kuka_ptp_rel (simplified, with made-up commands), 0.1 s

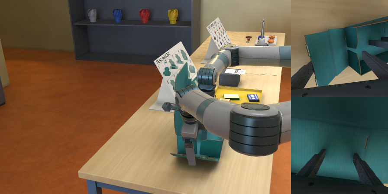R joints 84 21 -89 108 -96 91 -95, 531 -27 795, 0 0 -100, 4 -100 0, 80. L joints 109 59 -113 119 110 -59 55, 521 223 870, 2 -43 -90, 4 -90 43, 128. Torso joints 579. Base. Camera 282 1272 1511, 35 -86 -38, -93 -35 -5

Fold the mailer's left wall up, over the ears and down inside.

R: GRIP(80.2)
